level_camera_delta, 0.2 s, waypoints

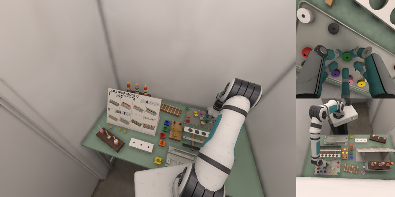R 505 836 570, 0 100 0, -75 0 67, 40, tips 0 -28 146, 26 -8 147, 16 23 146, -16 22 146, -26 -9 146. Base. Camera 878, 0 72 70, 100 0 0

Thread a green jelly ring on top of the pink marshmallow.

R500515501500500500501t500500500i500500500m500500500r500500500l500500500 B500500500
